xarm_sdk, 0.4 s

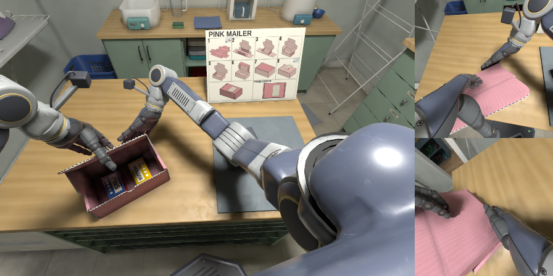R 506 -51 956, -80 36 -48, 60 55 -59, 29, tips 55 104 75, 27 144 97, 4 152 104, -18 145 97, -40 123 85. L 451 25 1059, -44 -30 -84, -88 -2 47, 96, tips 15 16 121, 21 -110 122, 4 -111 123, -12 -111 119, -28 -109 99. Base. Head -32 52. Camera 99 -40 1470, 52 -33 -79, -53 -85 0
right.set_servo_cartesian([506.2, -51.3, 955.5, -129.3, -40.8, 93.9])
right.set_gripper_position(256)
right.move_thumb(55.4, 103.9, 74.6)
right.move_index(26.6, 143.6, 96.7)
right.move_middle(4.5, 152.2, 103.9)
right.move_ring(-18.0, 144.9, 97.0)
right.move_little(-39.8, 122.9, 85.2)
left.set_servo_cartesian([450.9, 25.5, 1059.0, 150.9, -14.9, -80.7])
left.set_gripper_position(850)
left.move_thumb(15.0, 16.3, 120.6)
left.move_index(21.0, -109.9, 121.7)
left.move_middle(4.2, -110.7, 123.0)
left.move_ring(-12.3, -111.1, 119.4)
left.move_little(-28.1, -108.6, 99.4)
base.move(0.0, 0.0, 0.0)
head.move(-32.1, 51.9)

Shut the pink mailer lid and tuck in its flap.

right.set_servo_cartesian([506.0, -51.6, 955.4, -129.3, -40.8, 93.9])
right.set_gripper_position(255)
right.move_thumb(55.3, 103.6, 74.3)
right.move_index(25.9, 142.9, 97.4)
right.move_middle(4.5, 155.3, 99.9)
right.move_ring(-17.8, 144.3, 97.3)
right.move_little(-39.8, 122.8, 85.5)
left.set_servo_cartesian([449.5, 25.3, 1043.8, 149.1, -14.9, -80.2])
left.move_thumb(15.0, 16.5, 120.5)
left.move_index(20.9, -110.3, 121.5)
left.move_middle(4.2, -110.7, 123.1)
left.move_ring(-12.2, -110.8, 119.8)
left.move_little(-28.1, -108.6, 99.5)
head.move(-32.0, 51.9)
